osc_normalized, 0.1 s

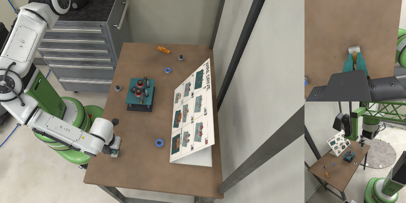R 526 -386 38, -1 0 -100, -100 5 1, 11. Base. Camera 781 -702 935, -9 55 -83, 100 7 -6

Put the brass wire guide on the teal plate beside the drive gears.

[0.003, 0.008, 0.056, 0.000, 0.000, 0.000, 1.00, 0.000, 0.000, 0.000]
